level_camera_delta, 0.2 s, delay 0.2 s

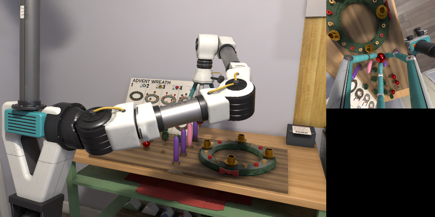R 148 333 1106, -5 100 1, -97 -5 -24, 25, tips 0 -18 198, 17 10 199, -17 10 199. Base. Camera 1371, 0 25 97, 100 1 0

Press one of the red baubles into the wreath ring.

R605536439500500499485t500517495i477486490m523486490 B500500500
